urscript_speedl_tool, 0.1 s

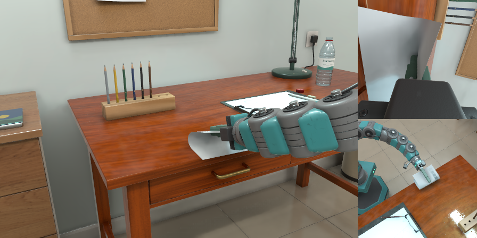R 90 329 788, -39 33 86, -13 -94 30, 2. Camera 1113, -1 35 94, 100 2 0

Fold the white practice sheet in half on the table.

speedl(in_tool([-0.001, -0.027, 0.076, -0.44, 0.01, 0.00]), a=5)
rq_move(255)
